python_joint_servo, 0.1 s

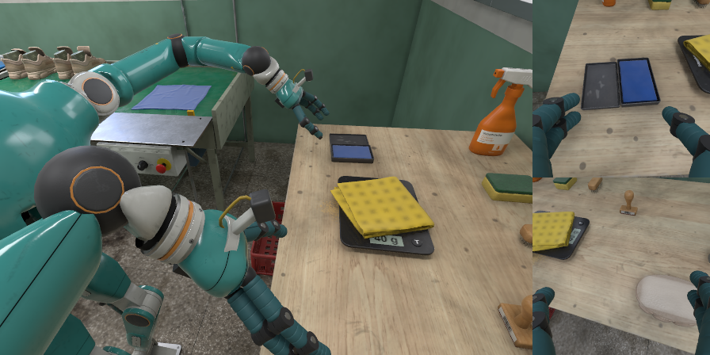R joints 90 65 -36 117 -117 86 -42, 590 -149 151, 67 21 -71, 31 -95 1, 126, tips 0 -84 140, 12 82 142, -12 82 142. L joints 58 95 -28 109 -112 53 -53, 613 402 79, 73 -3 -68, -7 -100 -4, 94, tips 0 56 146, 12 -55 147, -12 -55 147. Torso joints 405. Camera 601 -351 464, -15 78 -61, 99 16 -3
right.servo_j([1.565, 1.134, -0.625, 2.046, -2.051, 1.496, -0.728])
right.gripper.move(0.126)
right.move_thumb(0.000, -0.084, 0.140)
right.move_index(0.012, 0.082, 0.142)
right.move_middle(-0.012, 0.082, 0.142)
left.servo_j([1.008, 1.655, -0.487, 1.898, -1.951, 0.920, -0.927])
left.gripper.move(0.094)
left.move_thumb(0.000, 0.056, 0.146)
left.move_index(0.012, -0.055, 0.147)
left.move_middle(-0.012, -0.055, 0.147)
torso.move(0.405)

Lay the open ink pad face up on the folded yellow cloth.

right.servo_j([1.567, 1.135, -0.623, 2.047, -2.049, 1.497, -0.728])
right.move_thumb(0.000, -0.085, 0.140)
right.move_middle(-0.012, 0.083, 0.141)
left.servo_j([1.126, 1.632, -0.583, 1.900, -1.976, 0.964, -0.915])
left.move_thumb(0.000, 0.056, 0.145)
